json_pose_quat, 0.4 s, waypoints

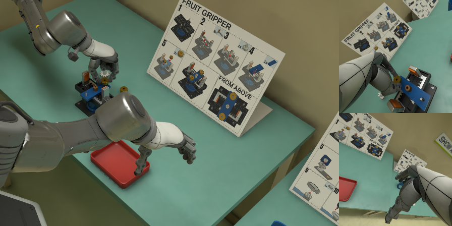R 471 -456 257, 0 0 -100, 100 0 0, 104, tips 9 -10 133, 25 112 135, 7 113 135, -11 113 131. L 520 19 102, 0 0 -100, -99 17 0, 10, tips 16 -32 133, 16 -68 135, 7 -49 68, -11 -47 60. Base. Camera 92 -1075 1132, 38 60 -70, 89 -45 9
{"right": {"position": [0.471, -0.456, 0.257], "rotation": [0.002, -0.707, -0.707, 0.001], "gripper": 0.104, "thumb": [0.009, -0.010, 0.133], "index": [0.025, 0.112, 0.135], "middle": [0.007, 0.113, 0.135], "ring": [-0.011, 0.113, 0.131]}, "left": {"position": [0.520, 0.019, 0.102], "rotation": [0.001, 0.645, -0.765, 0.001], "gripper": 0.010, "thumb": [0.016, -0.032, 0.133], "index": [0.016, -0.068, 0.135], "middle": [0.007, -0.049, 0.068], "ring": [-0.011, -0.047, 0.060]}, "base": [0.000, 0.000, 0.000]}

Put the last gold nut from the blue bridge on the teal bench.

{"right": {"position": [0.472, -0.457, 0.256]}, "left": {"position": [0.520, 0.018, 0.106], "rotation": [0.000, 0.644, -0.765, -0.001], "gripper": 0.000, "thumb": [0.016, -0.046, 0.130], "index": [0.019, -0.054, 0.130]}, "base": [0.000, 0.000, -0.001]}
